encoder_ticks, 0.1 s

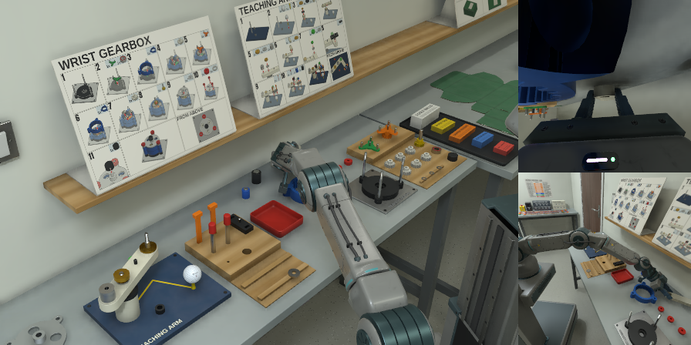R joints 88 70 -8 46 -46 20 -115, -23 -867 24, -33 -74 -59, 91 -41 0, 37. Torso joints 430. Base. Camera 473 632 989, -21 -82 -54, -97 25 0
3047,2849,1957,2566,1527,2277,735,37,430,0,0,2048

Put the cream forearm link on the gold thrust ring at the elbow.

3047,2790,1927,2662,1515,2229,761,27,430,0,0,2048
